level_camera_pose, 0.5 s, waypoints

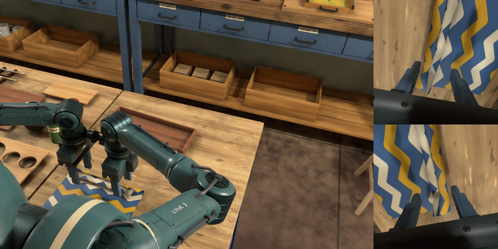R -149 778 683, 0 100 0, 33 0 95, 54. L -271 779 724, 1 100 0, -32 0 -95, 54. Base. Camera 816, 2 63 77, 100 -4 0
R463694421500600500533500595054 L432695431501600500468500405054 B500500500

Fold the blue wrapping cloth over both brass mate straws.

R463693422500600500533500595031 L432693431501600500468500405031
